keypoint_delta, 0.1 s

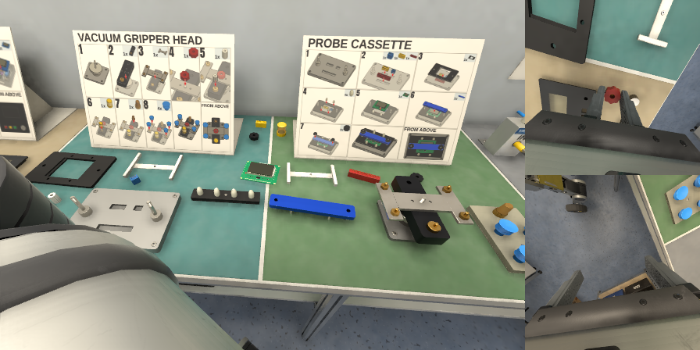R 482 221 -50, 0 100 0, 39 0 92, 110. L -638 374 330, 0 100 0, -5 0 -100, 27. Base. Head 36 46. Camera 428, 0 72 70, 100 0 0

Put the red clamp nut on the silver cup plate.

R500500500 L540458504506500527498500473 B500500500 E499500
